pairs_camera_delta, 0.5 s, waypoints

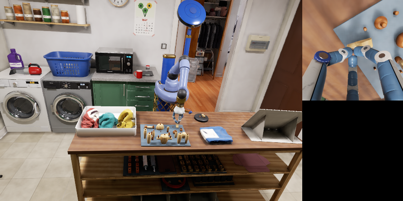R 221 176 1511, -7 90 44, -81 21 -55, 3, tips 0 -9 146, 9 5 146, -8 5 146. Base. Camera 860, 7 -90 -44

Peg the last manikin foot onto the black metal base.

position x=+2 y=-31 z=-15 rotation rx=+0.2 ry=+0.0 rz=+0.2 grip=-3 thumb thumb_x=+0 thumb_y=+6 thumb_z=-3 index index_x=-7 index_y=-4 index_z=-4 middle middle_x=+7 middle_y=-4 middle_z=-4 | base forward=+0 left=+0 turn_left=+0.0
